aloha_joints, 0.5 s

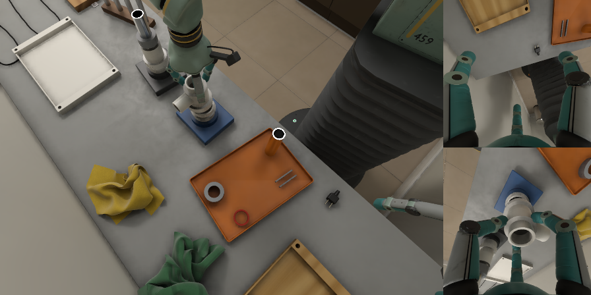R joints 122 70 -119 108 -113 106 -168, 426 -412 1030, 0 0 -100, 99 -17 0, 49, tips 0 -27 145, 31 17 146, -30 16 146. L joints 110 27 -90 98 -111 118 -58, 477 105 1120, 0 0 -100, 0 -100 0, 142, tips 0 82 147, 71 -41 147, -71 -41 147. Torso joints 380. Base. Camera 657 -151 1511, -26 -22 -94, -59 81 -3
[1.920, 0.479, -1.578, 1.712, -1.941, 2.066, -1.018, 1.00, 0.000, 0.082, 0.147, 0.071, -0.041, 0.147, -0.071, -0.041, 0.147, 2.127, 1.214, -2.072, 1.891, -1.980, 1.855, -2.934, 0.34, 0.000, -0.027, 0.145, 0.031, 0.017, 0.146, -0.030, 0.016, 0.146, 0.380, 0.000, 0.000, 0.000]

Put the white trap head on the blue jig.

[1.920, 0.479, -1.579, 1.712, -1.941, 2.066, -1.018, 1.00, 0.000, 0.082, 0.147, 0.071, -0.041, 0.147, -0.071, -0.041, 0.147, 2.091, 1.247, -2.067, 1.972, -2.023, 1.794, -2.848, 0.24, 0.000, -0.012, 0.139, -0.017, 0.002, 0.116, 0.019, 0.002, 0.115, 0.380, 0.000, 0.000, 0.000]
